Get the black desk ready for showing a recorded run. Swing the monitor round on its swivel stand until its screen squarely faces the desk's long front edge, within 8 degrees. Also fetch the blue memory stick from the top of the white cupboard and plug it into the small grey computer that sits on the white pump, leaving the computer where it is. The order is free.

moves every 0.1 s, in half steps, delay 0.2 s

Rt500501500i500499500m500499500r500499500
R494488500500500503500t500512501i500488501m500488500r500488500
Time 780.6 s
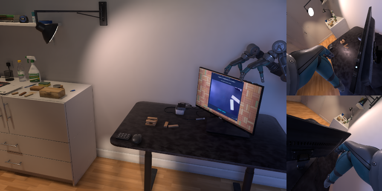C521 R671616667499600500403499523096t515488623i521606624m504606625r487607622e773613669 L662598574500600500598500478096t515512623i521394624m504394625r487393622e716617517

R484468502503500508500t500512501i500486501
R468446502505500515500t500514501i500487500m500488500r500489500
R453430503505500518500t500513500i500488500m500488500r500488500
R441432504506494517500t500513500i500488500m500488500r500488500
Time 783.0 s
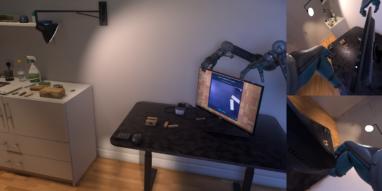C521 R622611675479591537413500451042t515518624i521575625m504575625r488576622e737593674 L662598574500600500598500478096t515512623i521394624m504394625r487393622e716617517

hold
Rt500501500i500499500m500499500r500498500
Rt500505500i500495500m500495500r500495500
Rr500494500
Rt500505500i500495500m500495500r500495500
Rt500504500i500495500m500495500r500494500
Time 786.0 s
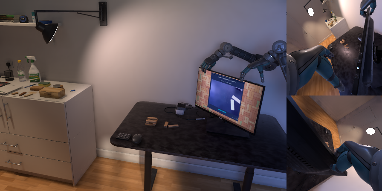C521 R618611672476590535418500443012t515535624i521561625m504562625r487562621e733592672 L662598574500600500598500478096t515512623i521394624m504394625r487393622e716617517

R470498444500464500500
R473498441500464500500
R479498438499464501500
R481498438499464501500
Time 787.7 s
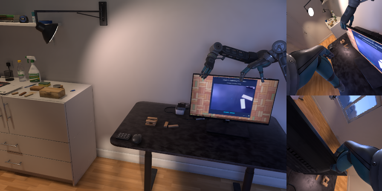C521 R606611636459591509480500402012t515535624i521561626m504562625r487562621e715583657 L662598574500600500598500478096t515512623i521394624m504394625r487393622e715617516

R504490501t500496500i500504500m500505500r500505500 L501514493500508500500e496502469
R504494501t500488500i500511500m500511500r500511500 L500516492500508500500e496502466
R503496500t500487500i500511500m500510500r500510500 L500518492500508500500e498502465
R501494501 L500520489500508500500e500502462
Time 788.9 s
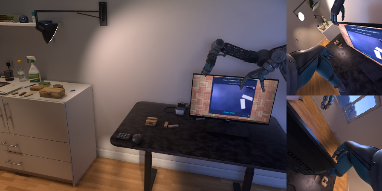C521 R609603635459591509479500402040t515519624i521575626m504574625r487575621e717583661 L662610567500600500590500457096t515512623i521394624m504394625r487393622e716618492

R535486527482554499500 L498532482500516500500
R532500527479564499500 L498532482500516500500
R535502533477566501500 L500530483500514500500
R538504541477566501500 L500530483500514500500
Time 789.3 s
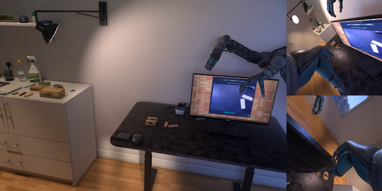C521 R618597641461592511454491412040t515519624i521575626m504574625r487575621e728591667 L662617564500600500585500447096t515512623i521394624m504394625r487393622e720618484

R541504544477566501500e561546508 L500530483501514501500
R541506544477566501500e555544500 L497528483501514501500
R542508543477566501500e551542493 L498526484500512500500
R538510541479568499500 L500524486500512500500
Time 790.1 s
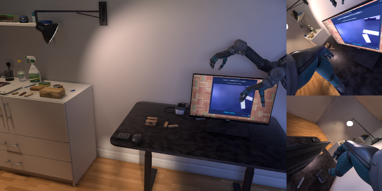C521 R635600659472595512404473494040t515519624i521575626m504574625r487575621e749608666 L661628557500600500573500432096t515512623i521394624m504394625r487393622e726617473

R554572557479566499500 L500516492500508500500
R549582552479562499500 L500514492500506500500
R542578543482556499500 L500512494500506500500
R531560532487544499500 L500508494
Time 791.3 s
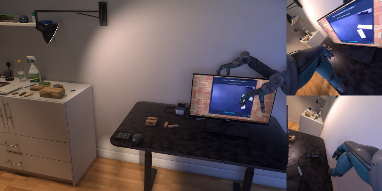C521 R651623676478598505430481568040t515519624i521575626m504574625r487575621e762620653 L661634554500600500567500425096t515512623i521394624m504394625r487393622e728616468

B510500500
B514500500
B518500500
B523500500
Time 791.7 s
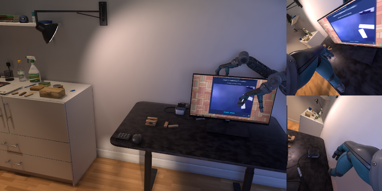C521 R648623677478598505429481568040t515519624i521575626m504574625r487575621e759620654 L658634555500600500567500425096t515512623i521394624m504394625r487393622e724616469

B527499500
B531499500
B534500500
B538500500
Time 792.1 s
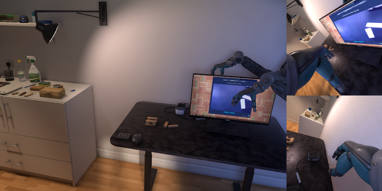C521 R637623680478598505429481568040t515519624i521575626m504574625r487575621e748620656 L647634558500600500567500425096t515512623i521394624m504394625r487393622e714616472

B542500500
B546500500
B549499500
B552499500
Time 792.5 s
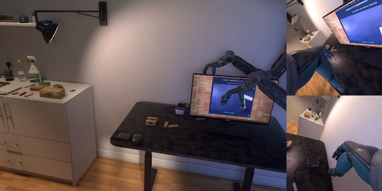C521 R621623683478598505429481568040t515519624i521575626m504574625r487575621e732620660 L630634562500600500567500425096t515512623i521394624m504394625r487393622e697616476

B555500500
B558500500
B561499500
B564499500
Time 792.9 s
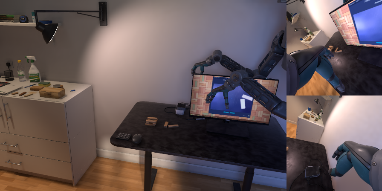C521 R599623688478598505429481568040t515519624i521575626m504574625r487575621e710620666 L608634567500600500567500425096t515512623i521394624m504394625r487393622e675616481

B566499500
B568499500
B571499500
B573500500
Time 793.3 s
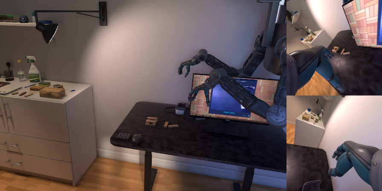C521 R572623695478597505429481568040t515519624i521575626m504574625r487575621e683620672 L582634574500600500567500425096t515512623i521394624m504394625r487393622e649616488

B574500501
B575499501
B576499500
B578499500
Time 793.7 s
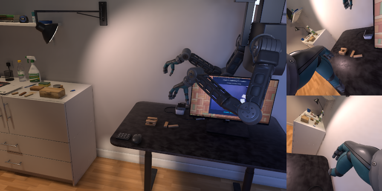C521 R542623702478598505429481568040t515519624i521575626m504574625r487575621e653620680 L552634581500600500567500426096t515512623i521394624m504394625r487393622e619616495

B579499500
B579499500
B579499500
B579499500
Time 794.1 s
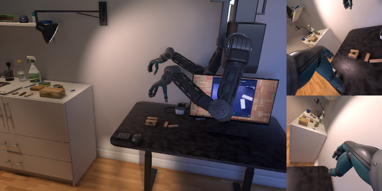C521 R510623710478597505429481568040t515519624i521575626m504574625r487575621e621620687 L520634589500600500567500426096t515512623i521394624m504394625r487393622e587616503

B579499500
B579499500
B578499500
B577499500
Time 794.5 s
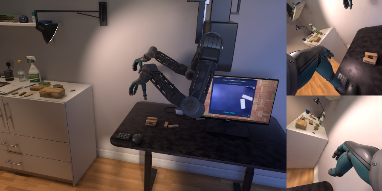C521 R478623718478597505429481568040t515519624i521575626m504574625r487575621e589620695 L488634597500600500567500426096t515512623i521394624m504394625r487393622e555616511

L500500500 B576499500
B575499500
B574500500
B572500500
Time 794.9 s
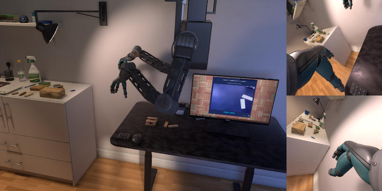C521 R447623726478597505429481568040t515519624i521575626m504574625r487575621e558620703 L456634605500600500567500426096t515512623i521394624m504394625r487393622e524616519

R501500499 B570499500
B567499500
B565499500
B563499500
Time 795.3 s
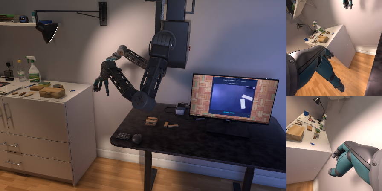C521 R418623733478597505429481568040t515519624i521575626m504574625r487575621e529620710 L428634612500600500567500425096t515512623i521394624m504394625r487393622e495616525

B561499501
B558500500
B554500500
B551499500
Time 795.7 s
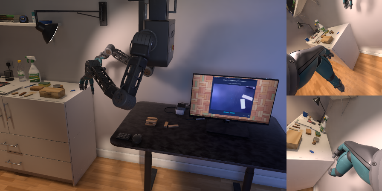C521 R393623739478597505429481568040t515519624i521575626m504574625r487575621e504620716 L403634618500600500567500426096t515512623i521394624m504394625r487393622e470616531

B548499500
B544499500
B541500500
B537500500
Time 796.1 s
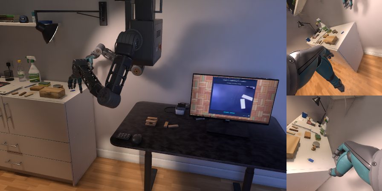C521 R373623744478597505429481568040t515519624i521575626m504574625r487575621e485620721 L383634622500600500567500426096t515512623i521394624m504394625r487393622e451616536

B533499500
B529499500
B526500500
B522500500
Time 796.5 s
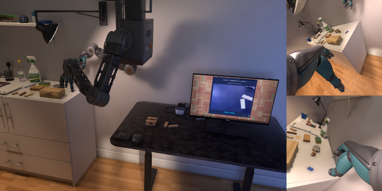C521 R360623747478598505429481568040t515519624i521575626m504574625r487575621e471620724 L370634626500600500567500426096t515512623i521394624m504394625r487393622e437616540

B517500500
B512500500
B508500500
B505500500
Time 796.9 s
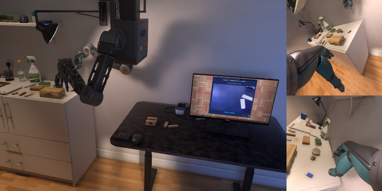C521 R352623749478598505429481568040t515519624i521575626m504574625r487575621e463620726 L362634628500600500567500426096t515512623i521394624m504394625r487393622e429616542

hold
hold
hold
hold
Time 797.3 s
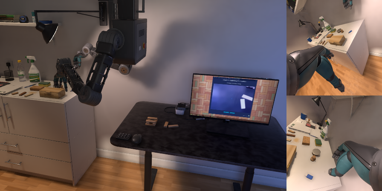C521 R351623749478598505429481568040t515519624i521575626m504574625r487575621e462620726 L361634628500600500567500426096t515512623i521394624m504394625r487393622e428616542

hold
hold
Rt500496501i499505501m500495497r500498500
Rt500486501i497516501m501479485r501485493
Rt500476500i495525499m501473469r501471476
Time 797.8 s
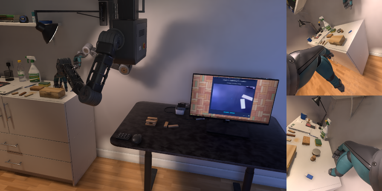C521 R351623749478598505429481568041t515519624i521575626m504574625r487575621e462620726 L361634628500600500567500426096t515512623i521394624m504394625r487393622e428616542

Rt501475498i496524497m502478457r502471457
Rt501483497m501490470r504484457
Rr501495476
Rt500497499m500500494r500498492
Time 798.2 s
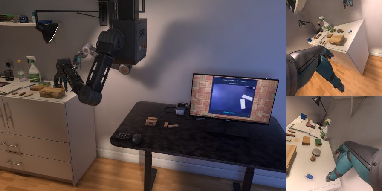C521 R351623749478598505429481568066t515493624i516603625m505544584r490542585e462620726 L361634628500600500567500426096t515512623i521394624m504394625r487393622e428616542

Ri499500500r500500495
Rt500506501i499497501
R499510499t500516501i499489502
R496522499500500497500t500516498i500488501
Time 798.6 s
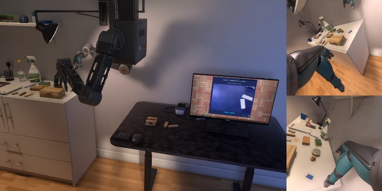C521 R351623749478598505429481568071t515488623i515606624m506544575r490540568e462620726 L361634628500600500567500426096t515512623i521394624m504394625r487393622e428616542

R494538497498500496500t500513493i500488497
R491546497498500496500t500512485i500490491
R491556497498500493500t501510486i501487483
R490564496500500492500t501511490i501489486
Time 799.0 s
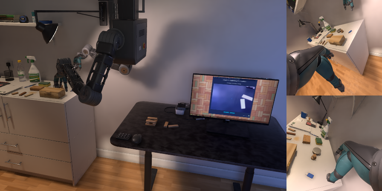C521 R350629749480598504429483568043t516508619i515589623m506544575r490540566e462620725 L361634628500600500567500426096t515512623i521394624m504394625r487393622e428616542

R489570495498500493500t501509496i501490492
R489572495498502493500t500505498i499501501
R489572495498502493500t500506499i500499500m501500498r500500498
R487572496498500493500t500501500i501496499m501500500r499500500
